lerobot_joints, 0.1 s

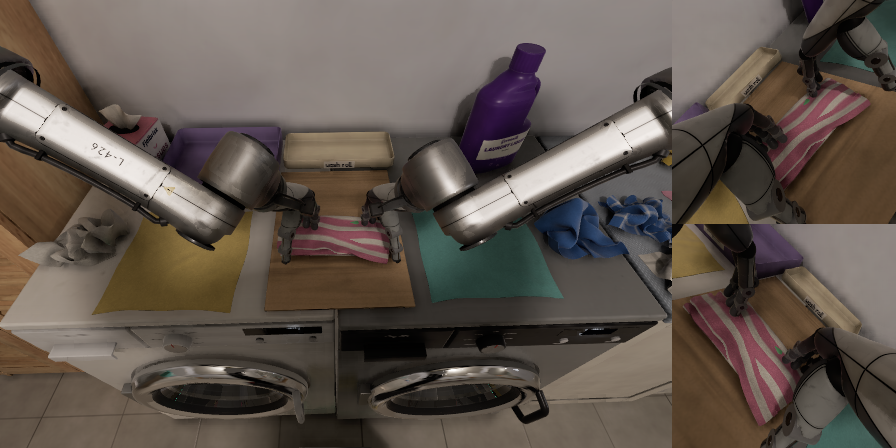R joints 96 54 -118 131 38 -50 103, 535 -87 52, -15 -1 -99, 94 32 -14, 99, tips 9 -6 133, 25 109 136, 7 109 135, -11 110 132. L joints 100 53 -117 135 41 -51 106, 513 67 72, -17 0 -99, -93 32 16, 84, tips 10 -1 134, 25 -101 136, 6 -102 135, -11 -102 131. Torso joints 707. Base. Head 0 49. Camera 134 0 552, 66 0 -75, 0 -100 0
{"right_j1.pos": 96.4, "right_j2.pos": 53.9, "right_j3.pos": -117.6, "right_j4.pos": 131.3, "right_j5.pos": 37.8, "right_j6.pos": -49.8, "right_j7.pos": 103.2, "right_grip.pos": 95, "right_thumb_x.pos": 9.4, "right_thumb_y.pos": -6.1, "right_thumb_z.pos": 133.5, "right_index_x.pos": 24.9, "right_index_y.pos": 108.8, "right_index_z.pos": 135.8, "right_middle_x.pos": 6.8, "right_middle_y.pos": 109.2, "right_middle_z.pos": 135.5, "right_ring_x.pos": -11.4, "right_ring_y.pos": 109.8, "right_ring_z.pos": 131.6, "left_j1.pos": 100.1, "left_j2.pos": 52.6, "left_j3.pos": -117.3, "left_j4.pos": 134.7, "left_j5.pos": 41.0, "left_j6.pos": -51.0, "left_j7.pos": 106.1, "left_grip.pos": 81, "left_thumb_x.pos": 10.4, "left_thumb_y.pos": -1.0, "left_thumb_z.pos": 134.2, "left_index_x.pos": 24.8, "left_index_y.pos": -101.4, "left_index_z.pos": 135.6, "left_middle_x.pos": 6.4, "left_middle_y.pos": -101.5, "left_middle_z.pos": 135.4, "left_ring_x.pos": -11.3, "left_ring_y.pos": -102.0, "left_ring_z.pos": 131.3, "t1.pos": 706.5, "forward.pos": 0.0, "left.pos": 0.0, "turn_left.pos": 0.0, "pan.pos": 0.0, "tilt.pos": 48.8}

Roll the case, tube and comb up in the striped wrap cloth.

{"right_j1.pos": 95.8, "right_j2.pos": 53.7, "right_j3.pos": -117.5, "right_j4.pos": 131.2, "right_j5.pos": 37.2, "right_j6.pos": -50.0, "right_j7.pos": 103.5, "right_grip.pos": 95, "right_thumb_x.pos": 9.3, "right_thumb_y.pos": -5.5, "right_thumb_z.pos": 134.0, "right_index_x.pos": 24.5, "right_index_y.pos": 108.6, "right_index_z.pos": 135.7, "right_middle_x.pos": 6.9, "right_middle_y.pos": 109.1, "right_middle_z.pos": 135.5, "right_ring_x.pos": -11.5, "right_ring_y.pos": 110.2, "right_ring_z.pos": 131.6, "left_j1.pos": 100.1, "left_j2.pos": 52.6, "left_j3.pos": -117.3, "left_j4.pos": 134.7, "left_j5.pos": 41.0, "left_j6.pos": -50.9, "left_j7.pos": 106.1, "left_grip.pos": 81, "left_thumb_x.pos": 10.9, "left_thumb_y.pos": -0.8, "left_thumb_z.pos": 134.2, "left_index_x.pos": 24.8, "left_index_y.pos": -100.5, "left_index_z.pos": 135.4, "left_middle_x.pos": 6.4, "left_middle_y.pos": -101.7, "left_middle_z.pos": 135.4, "left_ring_x.pos": -11.4, "left_ring_y.pos": -102.3, "left_ring_z.pos": 131.3, "t1.pos": 706.5, "forward.pos": 0.0, "left.pos": 0.0, "turn_left.pos": 0.0, "pan.pos": 0.0, "tilt.pos": 48.8}
